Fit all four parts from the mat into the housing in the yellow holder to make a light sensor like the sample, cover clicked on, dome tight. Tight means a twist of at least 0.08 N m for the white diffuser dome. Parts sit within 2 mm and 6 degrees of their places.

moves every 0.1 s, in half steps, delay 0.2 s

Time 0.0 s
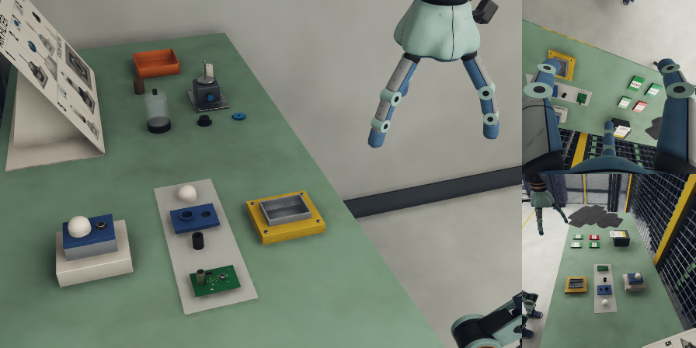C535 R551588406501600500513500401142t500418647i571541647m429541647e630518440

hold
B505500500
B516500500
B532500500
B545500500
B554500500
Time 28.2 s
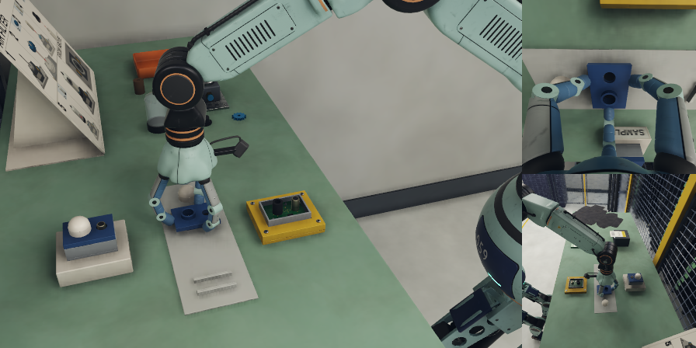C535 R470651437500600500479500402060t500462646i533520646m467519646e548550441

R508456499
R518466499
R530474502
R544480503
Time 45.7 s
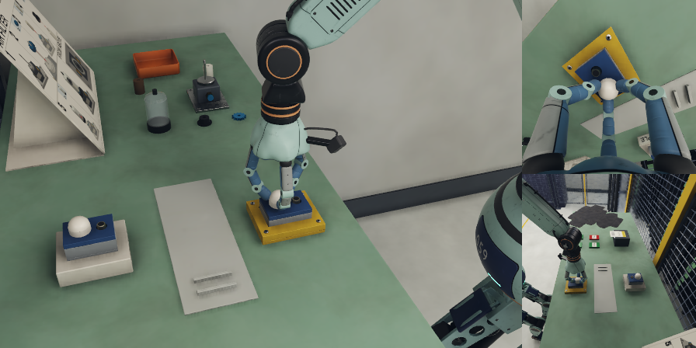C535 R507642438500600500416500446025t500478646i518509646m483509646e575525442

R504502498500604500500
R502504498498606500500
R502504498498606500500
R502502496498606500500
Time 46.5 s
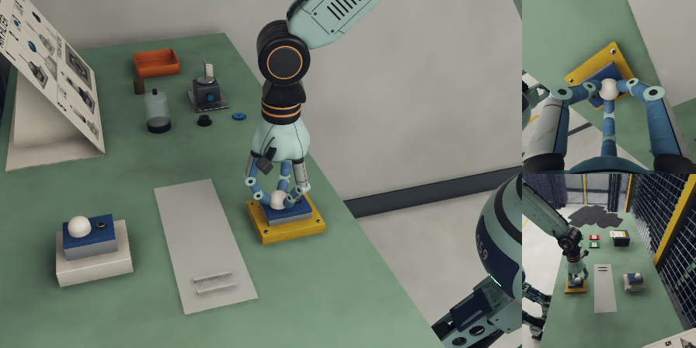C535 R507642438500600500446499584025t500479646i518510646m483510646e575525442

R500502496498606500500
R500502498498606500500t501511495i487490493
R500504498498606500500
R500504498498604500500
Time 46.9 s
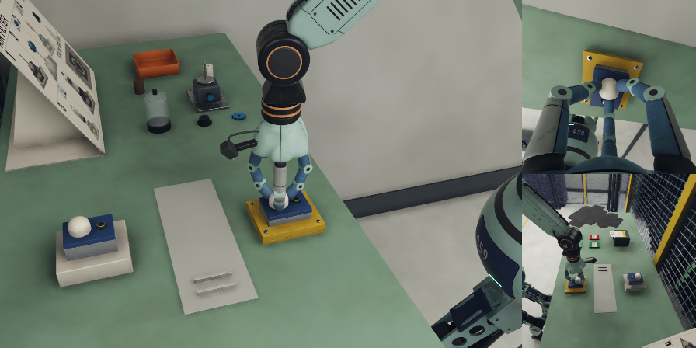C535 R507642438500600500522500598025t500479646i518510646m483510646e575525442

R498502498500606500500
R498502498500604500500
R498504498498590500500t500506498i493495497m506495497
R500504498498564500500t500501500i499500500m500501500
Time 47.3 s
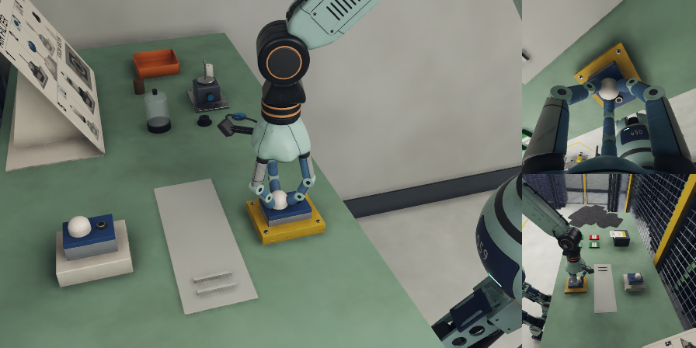C535 R507642438500600500584500554025t500479646i519510646m484509646e575525442

R500502498500536500500t500498500i502501500m498501500
R500502500500514500500t500496500i503502500m496502500
R500504500t500495500i504503500m493503500
Rt500494500i504504500m493503500
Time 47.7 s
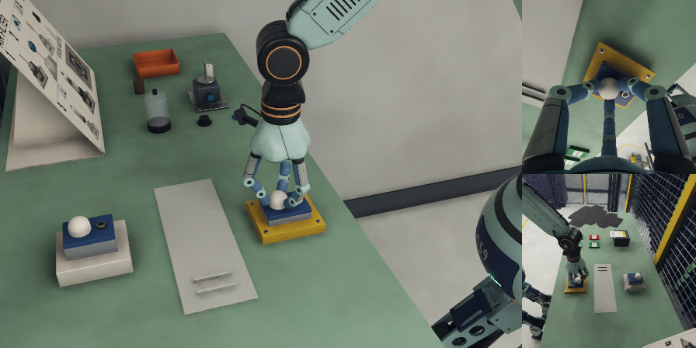C535 R507643438500600500597500525030t500476647i521511647m482511646e575525442

Rt500498500m496502500
R500498500500490500500i501501500
R500498500500472500500
R500500500502444500500
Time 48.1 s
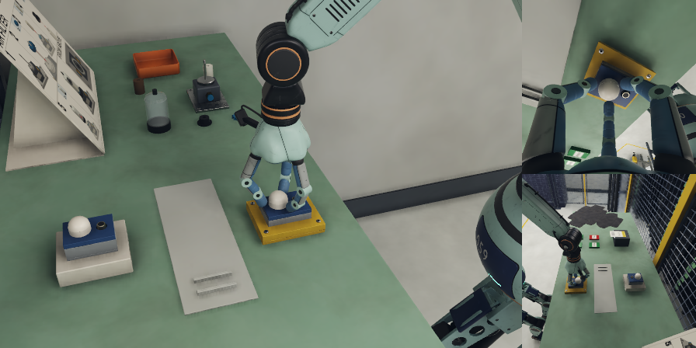C535 R507643438500600500596500527040t500472647i524514647m476514646e574525442

R500500500502414500500
R500500500500396500500
R500500500500390500500
R500500500500390500500
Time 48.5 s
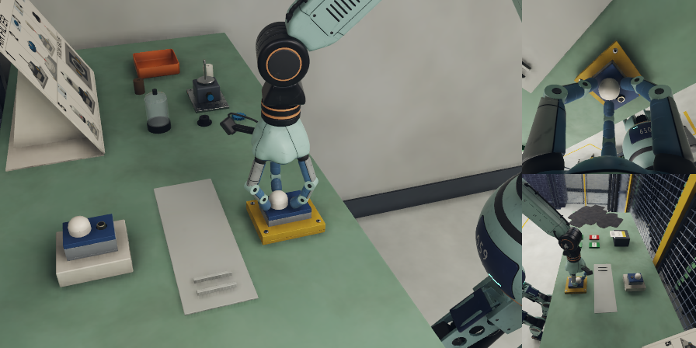C535 R507643438500600500566500575039t500472647i524514647m476514646e574525442

R500500500500392500500
R500500500502390500500
R500502500502390500500
R500500500500390500500
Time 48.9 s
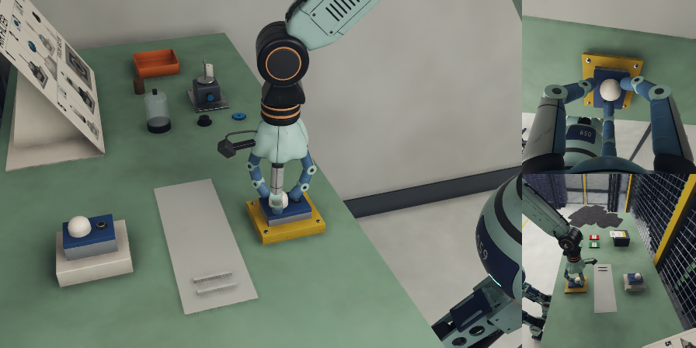C535 R507643438500600500490500600039t500472647i524514647m476513646e574525442

R500500500500392500500
R500500500500392500500
R500500500500390500500
R500500502500390500500
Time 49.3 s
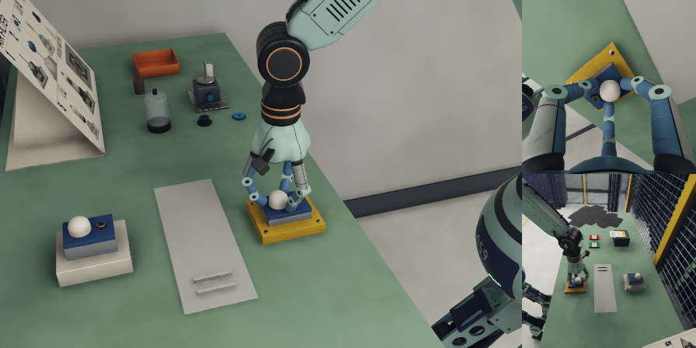C535 R507643438500600500421500561039t500472647i524514647m476514646e574525442

R500500500502392500500
R500500500502392500500
R500500500502390500500
R498502504502388500500
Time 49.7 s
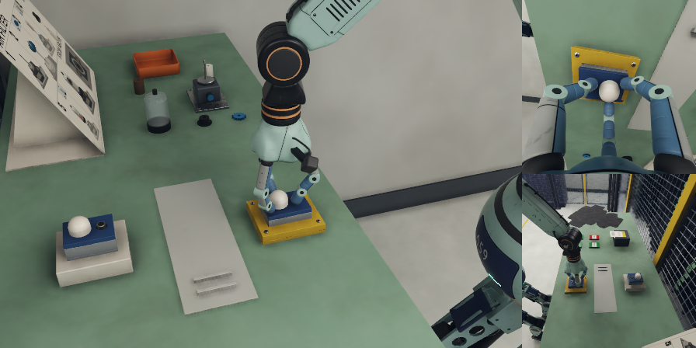C535 R507643437500600500401500485039t500473647i524514647m476514646e575525442

R497506508500388500500
R498502502500390500500
R500500498502390500500
R500500498502390500500
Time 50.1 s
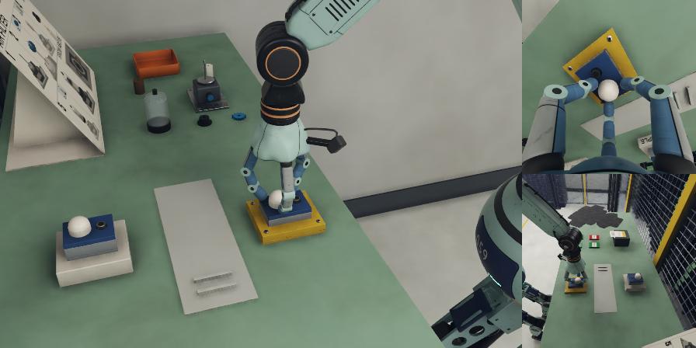C535 R507643438500600500444500417040t500473647i524514647m476514646e574525442

R500500500500390500500
R500500500500390500500
R500500500500392500500
R502500500502390502500
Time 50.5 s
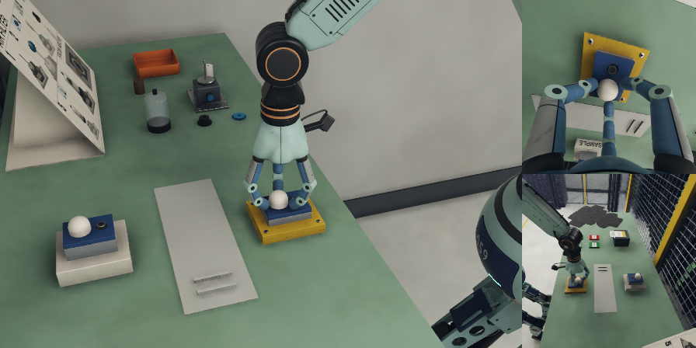C535 R507643438500600500522500402040t500473647i524514647m476514646e574525442

R500500500502392502500
R500500500502400500500t500505500i496497500m504498500
R500500500500412500500
R500500500500432500500t500505500i496497500m504498500
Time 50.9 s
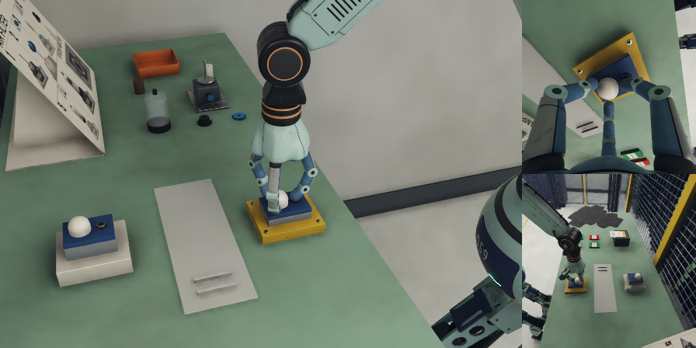C535 R507643438500600500585500447038t500474647i523513646m476514646e574525442

R500500500500454500500t500500499i496497500m504498500
R500500500500476500500i500499500m504498500
R500500500500490500500m504498500
Rt500501500i498499499m501500500
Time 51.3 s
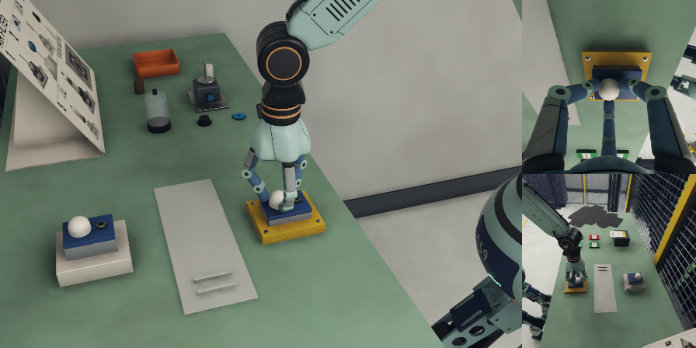C535 R507643438500600500598500482031t500475647i520512647m481511647e574525442

Rt500506499i492495497m505497498
Rt500509497i487493494m510494495
R500500500500514500500i489493495m509495495
R500502500500536500500i489493495m510495495
R500502500500560500500
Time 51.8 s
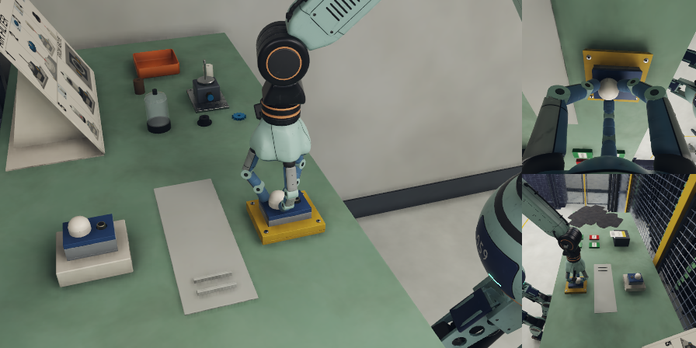C535 R507643438500600500598500482027t500477646i518511646m482510646e575525442

R500500500500586500500m508495496
R500502500498600500500t500509496i488493494m510494495
R500502500498606500500t500510496i486492493m511493494
R500502500498606500500t500511495i485491492m513492493
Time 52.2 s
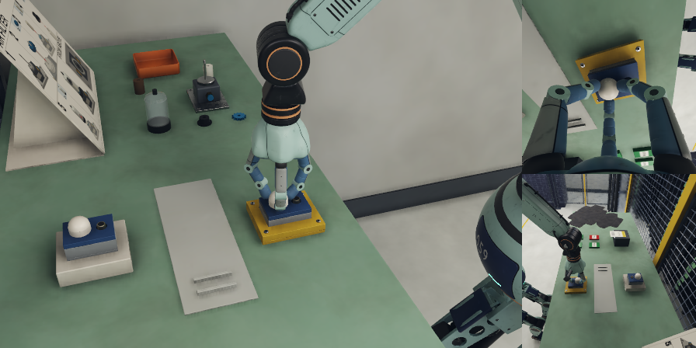C535 R507643438500600500577500436027t500477646i518510646m483510646e575525442

R500502500500606500500t500511496i486492493
R502502500500606498500
R502502500498606498500
R502502500498604500500
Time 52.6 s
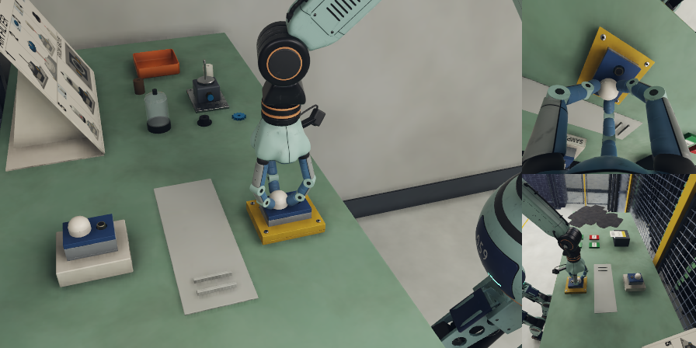C535 R507643438499600500509501400026t500477646i518510646m483510646e574525442

R502502500498604500500
R502502500498604500500
R502502500498606500500
R502502498498608500500
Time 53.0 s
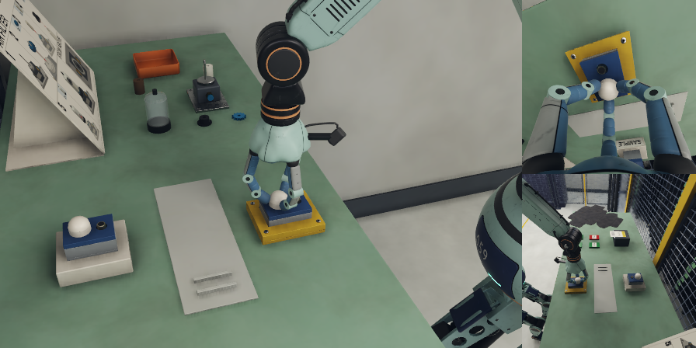C535 R507643438500600500436500423026t500478646i517511646m483510646e574525442

R502502498498606500500
R502502498498606498500
R502502498498606498500
R502502498498606500500
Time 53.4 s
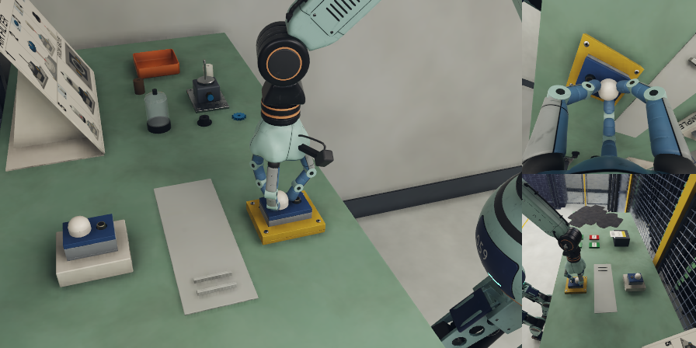C535 R507643438500600500400500492026t500478646i517511646m482510646e574525442

R502502498498606500500
R502502498498606500500
R500502496500606500500
R500502496500606500500i487490493
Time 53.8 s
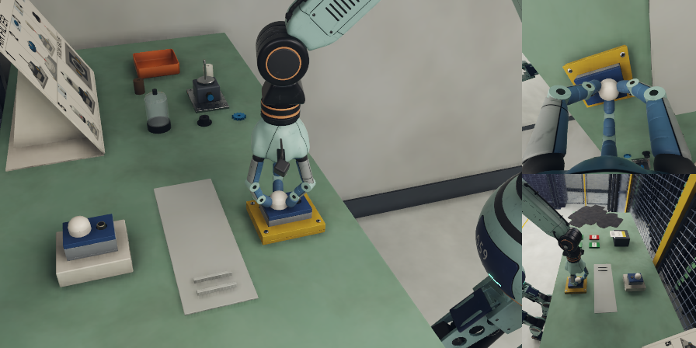C535 R507643438500600500424500565026t500479646i517511646m483511646e574525442

R500502498498604500500
R500502498498604500500
R500502498498606500500
R500502496500608500500
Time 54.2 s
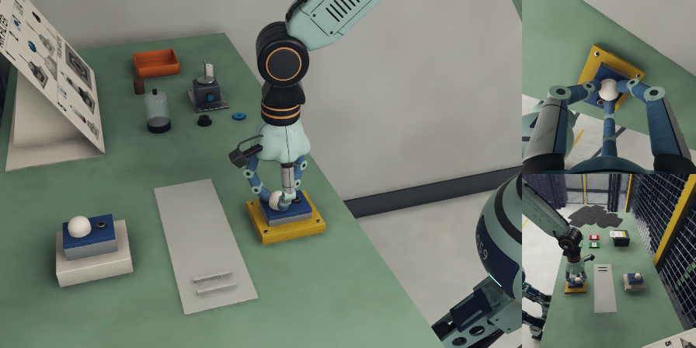C535 R507643438500600500492500600026t500479646i518511646m483511646e574525442

R500502498500606500500
R500502498498606500500
R500502498498606500500
R498502498500590500500t500505498i492496497m506495497
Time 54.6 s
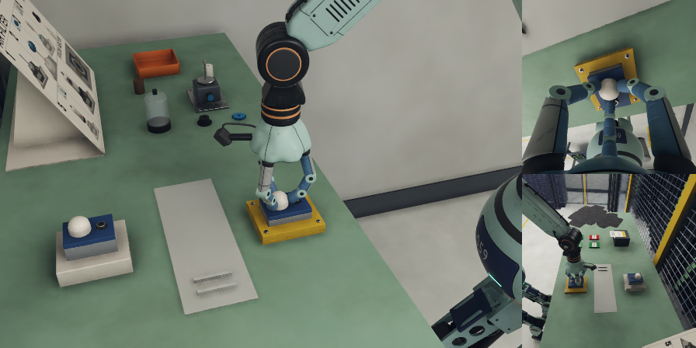C535 R507643438500600500566500575026t500478646i518510646m483511646e574525442

R498502498500562500500t500501500i500501500m499500500
R500502498500536500500t500498500i502501500m498501500
R500502500500516500500t500496500i503502500m496502500
hold
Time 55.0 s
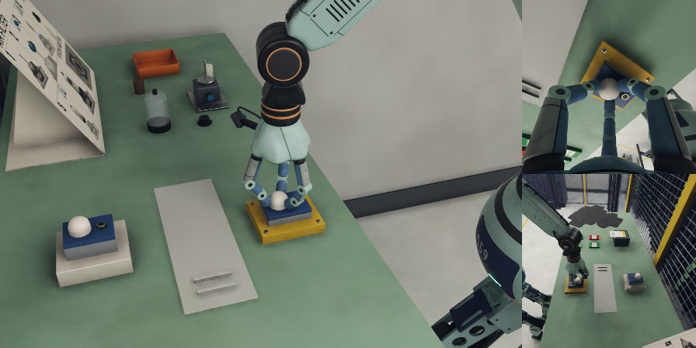C535 R507643438500600500596500527028t500477646i520511647m483511646e574525442

hold
Ri502501500m498501500
R500500500500488500500m497501501
R500500500500470500500t500499500
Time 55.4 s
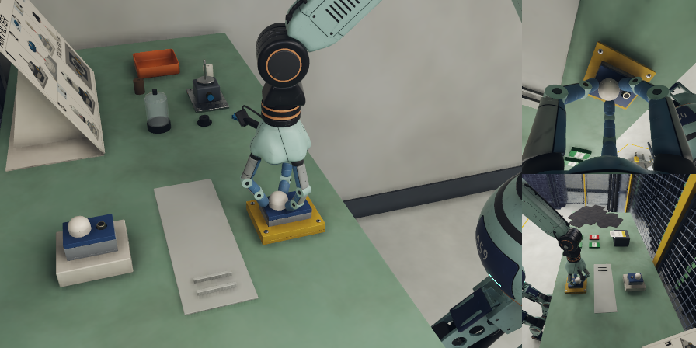C535 R507643438500600500597500523035t500474646i522513647m479513646e574525442

R500500500500446500500i501501500
R500500500500424500500
R500500500500410500500m499500500
R500500500502406500500
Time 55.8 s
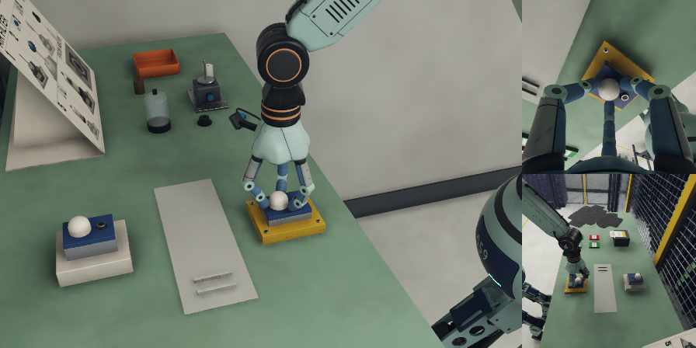C535 R507643438500600500586500550038t500473646i524513647m477514647e574525442

R500498500502406502500
R500498500500404500500
R500500500500404500500
R498502502500404500500
